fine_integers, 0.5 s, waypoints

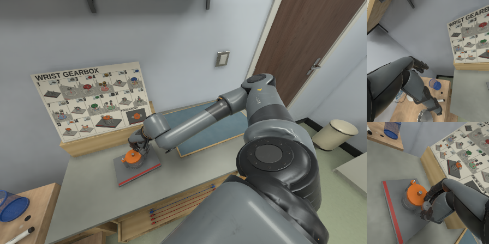R 486 -101 94, 0 0 -100, 89 46 0, 26, tips 17 24 124, 25 66 125, 6 67 125, -13 40 66. L 480 218 432, 0 0 -100, -92 -40 0, 96, tips 17 13 122, 29 -106 123, 6 -107 125, -18 -107 121. Base. Head -38 45. Camera 114 -51 598, 55 -44 -71, -62 -78 0
48556,-10111,9395,16284,26830,-55,2628,1707,2396,12376,2528,6648,12496,560,6701,12464,-1312,4038,6640,47960,21765,43195,26223,-17266,-36,9600,1685,1264,12196,2906,-10598,12349,560,-10690,12459,-1799,-10703,12099,0,0,0,-6710,7859

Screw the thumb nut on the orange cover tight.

48660,-10068,9400,23228,21143,69,470,1772,3848,12105,2455,5565,12320,560,5790,12264,-1317,4037,6545,47984,21790,43193,26077,-17486,-28,9600,1684,1264,12196,2906,-10598,12349,560,-10690,12459,-1799,-10703,12099,9,0,-2,-6599,7883
